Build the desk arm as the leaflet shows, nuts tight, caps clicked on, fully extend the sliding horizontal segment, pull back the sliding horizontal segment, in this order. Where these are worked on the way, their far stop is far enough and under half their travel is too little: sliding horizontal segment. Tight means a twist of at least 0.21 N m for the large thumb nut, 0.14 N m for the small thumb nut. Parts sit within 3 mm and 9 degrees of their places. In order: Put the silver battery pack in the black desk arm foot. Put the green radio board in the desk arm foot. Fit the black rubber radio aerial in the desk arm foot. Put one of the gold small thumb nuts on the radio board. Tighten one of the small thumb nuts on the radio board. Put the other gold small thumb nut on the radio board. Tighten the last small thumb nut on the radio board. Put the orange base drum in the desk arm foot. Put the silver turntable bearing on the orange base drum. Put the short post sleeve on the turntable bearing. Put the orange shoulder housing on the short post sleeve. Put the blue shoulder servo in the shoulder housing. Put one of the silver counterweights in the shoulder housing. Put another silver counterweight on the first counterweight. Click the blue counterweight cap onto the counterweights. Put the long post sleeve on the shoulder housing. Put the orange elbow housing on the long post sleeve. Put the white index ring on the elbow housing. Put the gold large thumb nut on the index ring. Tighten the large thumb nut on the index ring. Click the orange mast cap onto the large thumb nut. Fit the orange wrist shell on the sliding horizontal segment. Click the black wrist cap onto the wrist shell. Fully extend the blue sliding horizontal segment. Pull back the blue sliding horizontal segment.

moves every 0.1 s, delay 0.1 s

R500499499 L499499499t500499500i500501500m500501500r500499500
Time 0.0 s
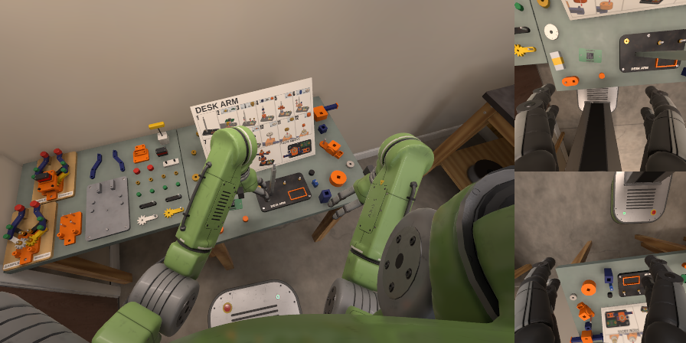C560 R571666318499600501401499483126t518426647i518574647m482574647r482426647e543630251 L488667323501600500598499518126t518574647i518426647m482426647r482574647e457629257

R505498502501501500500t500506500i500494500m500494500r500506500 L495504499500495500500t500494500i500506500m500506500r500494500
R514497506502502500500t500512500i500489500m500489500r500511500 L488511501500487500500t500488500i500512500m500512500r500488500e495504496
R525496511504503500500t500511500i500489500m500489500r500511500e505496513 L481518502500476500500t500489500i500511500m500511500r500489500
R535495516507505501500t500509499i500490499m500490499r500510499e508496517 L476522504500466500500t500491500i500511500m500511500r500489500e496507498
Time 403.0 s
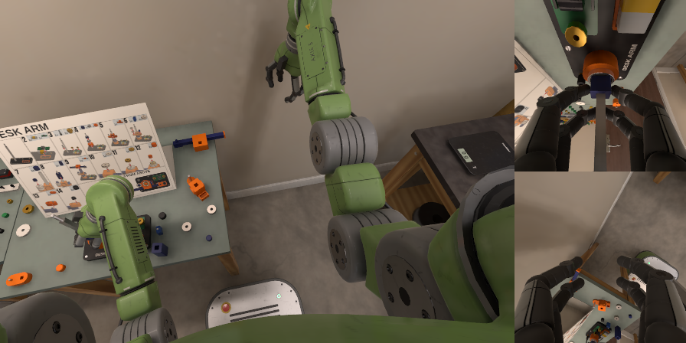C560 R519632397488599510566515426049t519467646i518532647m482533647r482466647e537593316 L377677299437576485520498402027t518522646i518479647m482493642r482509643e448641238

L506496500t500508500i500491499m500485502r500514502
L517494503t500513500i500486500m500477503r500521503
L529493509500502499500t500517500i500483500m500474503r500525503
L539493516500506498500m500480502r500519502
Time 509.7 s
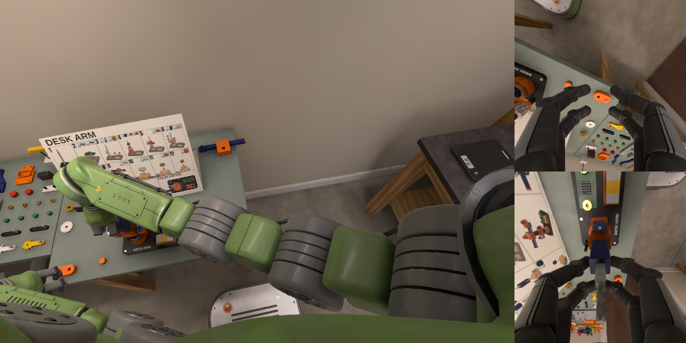C560 R395675308474596494517499401022t519481646i518519646m482505642r482493642e482608282 L361684266488598514420499440027t518521646i518478646m482478646r482521646e442636239

Ri497478491
Ri497477491
Ri497477491
Ri497477491r500508496
Ri497477491
R502500499t500508497i499488496m500496498r500504498
R502499499t500501500i500499500m500499500r500500501
R502498499t500499500i500501500m500501500r500499500
R502498500t500499500i500501500m500502500r500499500
Rt500498500i500501500m500502500r500498500
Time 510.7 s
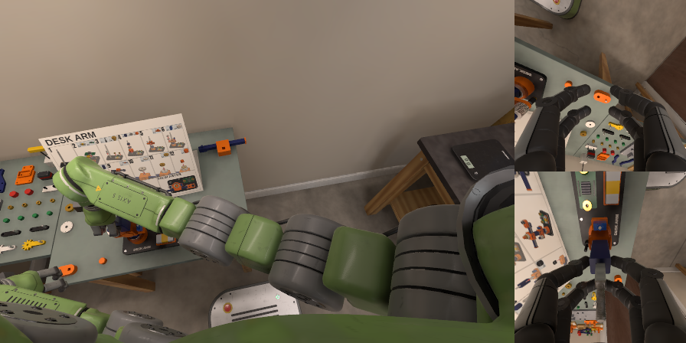C560 R395675308474596494517499401026t519479647i518522647m482507642r482492643e482608282 L361684266488598514420499440027t518521646i518478646m482478646r482521646e443636239

R502498499t500498500i500502500m500503500r500497500
R507496500t500493500i500507500m500514503r500488502
R516494502t500495500m500516503r500486503
R527489506i500503500m500514503r500487503
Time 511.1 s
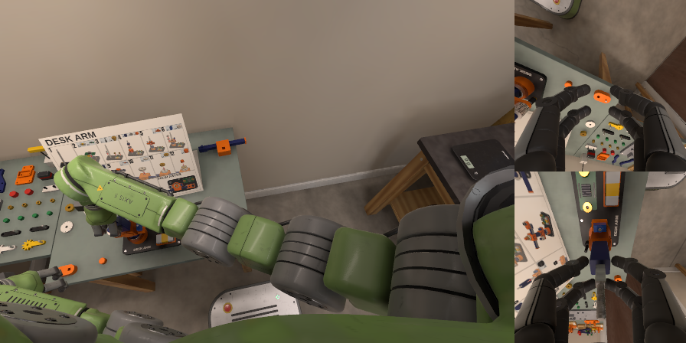C560 R398674309474596494517499401038t519474647i518527647m482518645r482482645e485610282 L361684266488598514420499440027t518521646i518478646m482478646r482521646e443636239

R537484509m500508502r500492502
R543478513m500505501
R547474517499500499500
R548471520r500498500
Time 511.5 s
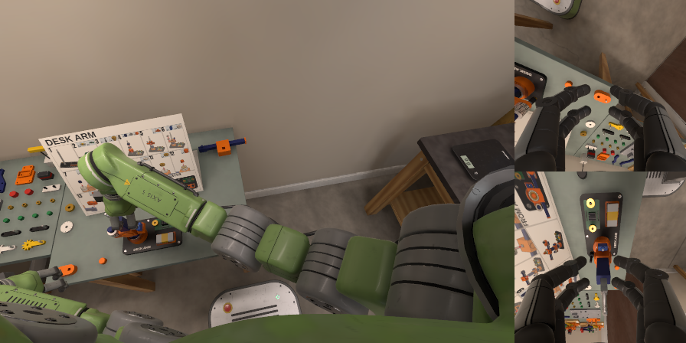C560 R414666314473596494516499401038t519473647i518527647m482526646r482474646e497618282 L361684266488598514420499440027t518521646i518478646m482478646r482521646e442636239

R548470520
R546472519t499500500r500499500
R543474519
R537477517
